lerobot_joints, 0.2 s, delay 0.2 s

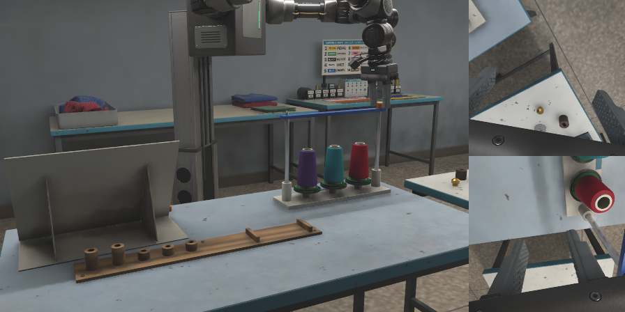R joints 96 15 -113 83 -63 6 111, 590 -125 329, 7 9 -99, -74 67 0, 44. L joints 90 30 -102 84 -78 1 144, 573 264 323, 0 0 -100, 0 100 0, 110. Torso joints 940. Camera 649 -1589 485, -34 91 -22, 94 35 -2
{"right_j1.pos": 95.6, "right_j2.pos": 15.4, "right_j3.pos": -113.0, "right_j4.pos": 83.3, "right_j5.pos": -62.9, "right_j6.pos": 5.6, "right_j7.pos": 111.0, "right_grip.pos": 40, "left_j1.pos": 89.7, "left_j2.pos": 30.4, "left_j3.pos": -102.1, "left_j4.pos": 83.8, "left_j5.pos": -77.8, "left_j6.pos": 1.1, "left_j7.pos": 143.5, "left_grip.pos": 100, "t1.pos": 940.4}

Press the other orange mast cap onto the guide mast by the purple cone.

{"right_j1.pos": 94.3, "right_j2.pos": 26.3, "right_j3.pos": -115.5, "right_j4.pos": 92.7, "right_j5.pos": -63.2, "right_j6.pos": 2.1, "right_j7.pos": 104.5, "right_grip.pos": 40, "left_j1.pos": 89.7, "left_j2.pos": 30.5, "left_j3.pos": -102.0, "left_j4.pos": 83.9, "left_j5.pos": -77.9, "left_j6.pos": 1.0, "left_j7.pos": 143.6, "left_grip.pos": 100, "t1.pos": 940.3}
